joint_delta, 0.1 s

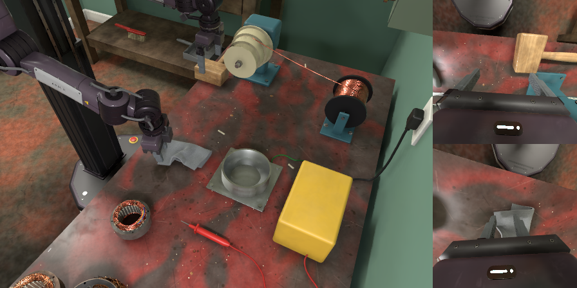R joints -2 1 -4 80 -34 -77 19, 407 -141 35, -3 11 -99, -31 94 11, 38. L joints -12 1 -3 106 6 -94 -3, 388 215 135, 0 0 -100, 0 100 0, 110. Torso joints 886. Camera 830 -595 762, -30 58 -76, 89 46 -1

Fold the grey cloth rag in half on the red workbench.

R503503498491502507499500
